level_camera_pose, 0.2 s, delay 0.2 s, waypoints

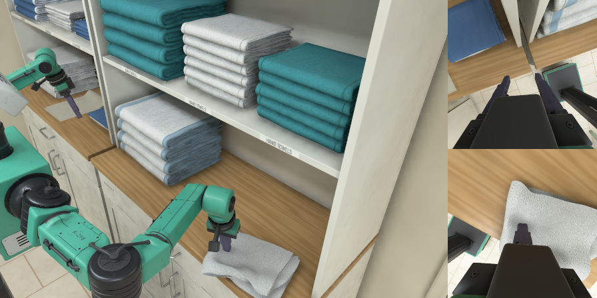R 11 782 681, 8 97 23, 94 0 -34, 0. L -573 626 1222, 23 97 12, 48 -1 -88, 55. Camera 810, 0 55 84, 100 0 0
R503696420508597523594500466000 L357657555523597512548499412055

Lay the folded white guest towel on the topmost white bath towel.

R499696413503597524599500488000 L357657555522597512549499413055
